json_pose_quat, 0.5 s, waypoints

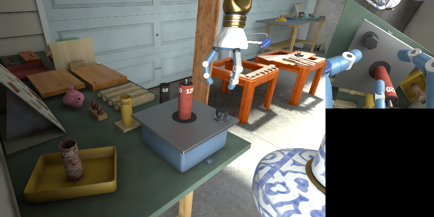R 398 24 127, -9 17 -98, -4 98 18, 63, tips 0 -40 146, 34 20 147, -34 20 147. Camera 39 538 357, 69 -55 -47, -62 -78 0
{"arm": {"position": [0.398, 0.024, 0.127], "rotation": [0.045, 0.023, -0.995, -0.088], "gripper": 0.063, "thumb": [0.000, -0.040, 0.146], "index": [0.034, 0.020, 0.147], "middle": [-0.034, 0.020, 0.147]}}

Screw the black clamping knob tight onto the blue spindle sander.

{"arm": {"position": [0.393, 0.018, 0.063], "rotation": [-0.001, 0.211, -0.978, -0.001]}}
